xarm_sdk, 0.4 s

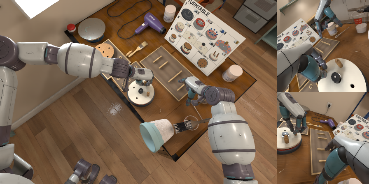R 865 -250 867, -12 12 -98, 74 68 0, 85, tips 21 -14 152, 21 130 153, 9 54 93. L 808 -24 847, 4 -3 -100, -73 68 -5, 5, tips 21 -46 153, 33 -67 154, 8 -75 154. Base. Camera 481 -184 1695, 29 18 -94, 51 -86 -1
right.set_servo_cartesian([865.4, -249.8, 867.3, -179.8, -9.9, 132.5])
right.set_gripper_position(607)
right.move_thumb(21.5, -13.6, 151.9)
right.move_index(21.4, 129.6, 152.7)
right.move_middle(8.9, 53.9, 92.7)
left.set_servo_cartesian([808.2, -23.8, 846.8, -177.3, 0.3, -132.7])
left.set_gripper_position(35)
left.move_thumb(20.9, -45.6, 153.0)
left.move_index(33.1, -67.2, 154.1)
left.move_middle(8.0, -74.5, 154.3)
base.move(0.0, 0.0, 0.0)

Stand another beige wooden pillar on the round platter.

right.set_servo_cartesian([865.3, -249.9, 867.4, -179.8, -9.9, 132.5])
right.move_thumb(21.5, -13.2, 152.5)
right.move_index(21.4, 129.8, 152.6)
right.move_middle(8.9, 53.9, 92.8)
left.set_servo_cartesian([807.8, -24.9, 840.4, -177.4, 0.3, -132.7])
left.set_gripper_position(0)
left.move_thumb(19.3, -57.7, 149.0)
left.move_index(32.5, -65.2, 153.4)
left.move_middle(7.6, -62.9, 148.7)
base.move(0.1, 0.0, 0.0)
